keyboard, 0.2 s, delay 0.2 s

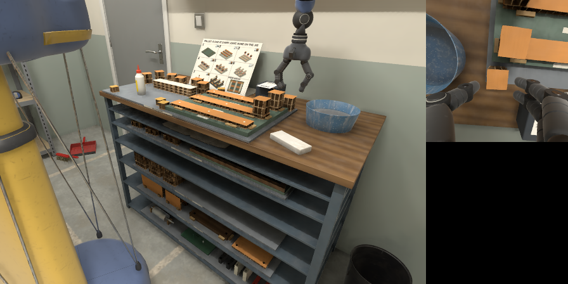R 350 267 1059, -1 100 0, -80 -1 60, 70, tips 0 -47 176, 15 45 178, -15 45 178. Base. Camera 1267, 0 46 89, 100 -1 0

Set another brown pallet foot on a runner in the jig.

> a1 f22
